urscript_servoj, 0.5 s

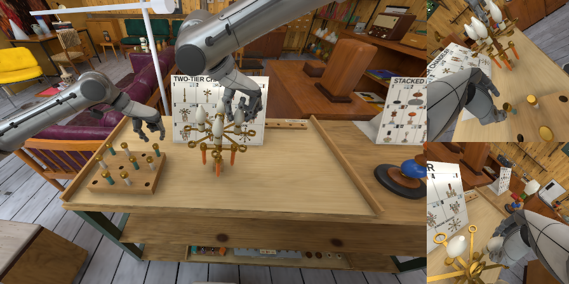R joints 130 35 -104 109 118 -97 165, 549 -54 1065, 0 1 -100, 16 -99 -1, 30, tips 15 27 134, 26 73 136, 7 72 136, -11 46 60. L joints 50 68 -34 116 101 -72 -22, 582 246 937, 0 0 -100, -26 97 0, 21, tips 14 -25 135, 16 -78 136, 7 -47 80, -11 -44 71. Torso joints 628. Base. Camera 139 6 1333, 74 3 -67, 4 -100 0
servoj([2.2623, 0.6130, -1.8095, 1.9019, 2.0532, -1.6965, 2.8789]) # right
rq_move(182) # right
set_thumb([0.015, 0.027, 0.134]) # right
set_index([0.026, 0.073, 0.136]) # right
set_middle([0.007, 0.072, 0.136]) # right
set_ring([-0.011, 0.046, 0.060]) # right
servoj([0.8657, 1.1919, -0.5941, 2.0210, 1.7588, -1.2487, -0.3866]) # left
rq_move(203) # left
set_thumb([0.014, -0.025, 0.135]) # left
set_index([0.016, -0.078, 0.136]) # left
set_middle([0.007, -0.047, 0.080]) # left
set_ring([-0.011, -0.044, 0.071]) # left
set_torso([0.628])
set_base([0.000, 0.000, 0.0000])

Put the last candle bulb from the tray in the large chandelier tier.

servoj([2.2556, 0.6895, -1.7952, 2.0590, 1.8433, -1.6098, 2.6579]) # right
rq_move(153) # right
set_thumb([0.014, 0.022, 0.134]) # right
set_index([0.025, 0.078, 0.136]) # right
set_middle([0.007, 0.079, 0.135]) # right
set_ring([-0.011, 0.044, 0.066]) # right
servoj([0.8668, 1.1919, -0.5941, 2.0232, 1.7581, -1.2485, -0.3838]) # left
set_index([0.016, -0.077, 0.136]) # left
set_middle([0.007, -0.047, 0.079]) # left
set_base([0.000, 0.000, 0.0001])
